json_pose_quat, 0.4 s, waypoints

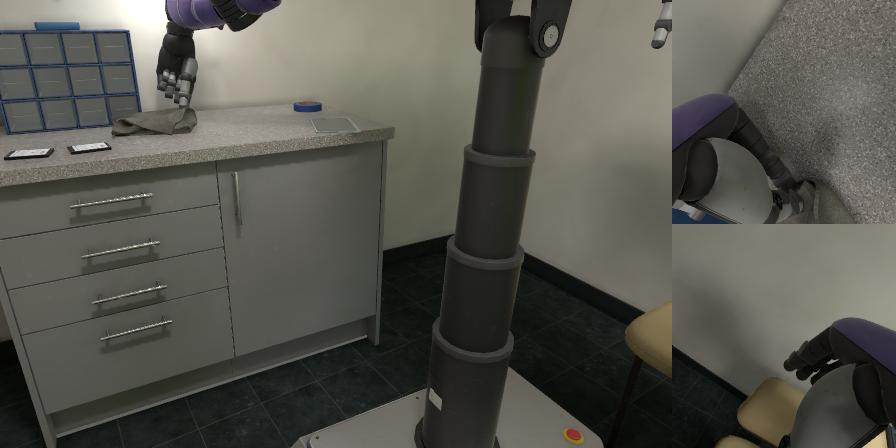R 660 75 1198, 0 0 -100, 100 0 0, 168, tips 26 -19 216, 37 182 218, 7 183 219, -22 184 213, -49 181 180. L -356 1107 962, -27 -60 -75, -6 -77 63, 0, tips 26 -66 218, 29 -90 220, 11 -79 110, -18 -75 98, -39 -73 89. Camera -663 -636 1231, 43 82 -39, 89 -46 0
{"right": {"position": [0.660, 0.075, 1.198], "rotation": [0.000, -0.707, -0.707, 0.000], "gripper": 0.168, "thumb": [0.026, -0.019, 0.216], "index": [0.037, 0.182, 0.218], "middle": [0.007, 0.183, 0.219], "ring": [-0.022, 0.184, 0.213], "little": [-0.049, 0.181, 0.180]}, "left": {"position": [-0.356, 1.107, 0.962], "rotation": [0.329, 0.934, -0.073, -0.120], "gripper": 0.000, "thumb": [0.026, -0.066, 0.218], "index": [0.029, -0.090, 0.220], "middle": [0.011, -0.079, 0.110], "ring": [-0.018, -0.075, 0.098], "little": [-0.039, -0.073, 0.089]}}

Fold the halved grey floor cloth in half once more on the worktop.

{"right": {"rotation": [0.000, -0.708, -0.706, 0.000], "thumb": [0.026, -0.018, 0.216]}, "left": {"position": [-0.344, 1.106, 0.962], "rotation": [0.330, 0.934, -0.073, -0.117], "thumb": [0.030, -0.103, 0.204], "index": [0.036, -0.054, 0.204], "middle": [0.011, -0.079, 0.109], "ring": [-0.017, -0.075, 0.098], "little": [-0.038, -0.073, 0.089]}}
